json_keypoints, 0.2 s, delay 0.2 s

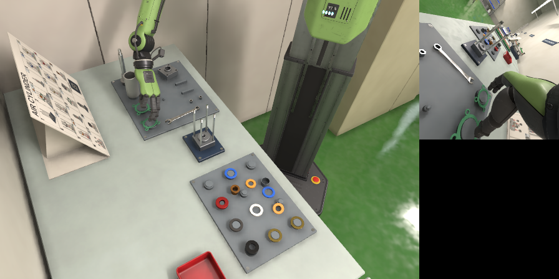R 360 -507 49, 28 -19 -94, 61 79 2, 88, tips 16 -4 125, 24 98 126, 6 99 125, -10 40 66. Base. Camera 1052 -16 881, -60 -22 -77, -38 93 3
{"arm": {"points": [326.4, -484.1, 161.6, 327.1, -549.2, 47.3, 393.0, -464.2, 50.0], "thumb": [15.6, -4.2, 124.9], "index": [23.7, 97.6, 125.6], "middle": [6.4, 99.3, 125.3], "ring": [-10.0, 40.2, 66.3]}, "base": [0.0, 0.0, 0.000]}

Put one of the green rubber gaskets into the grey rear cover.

{"arm": {"points": [326.6, -524.0, 186.0, 310.1, -571.1, 66.4, 370.4, -494.1, 67.8], "thumb": [15.3, 0.8, 124.9], "index": [23.7, 92.1, 125.5], "middle": [6.4, 92.2, 125.3], "ring": [-10.0, 40.3, 65.3]}}
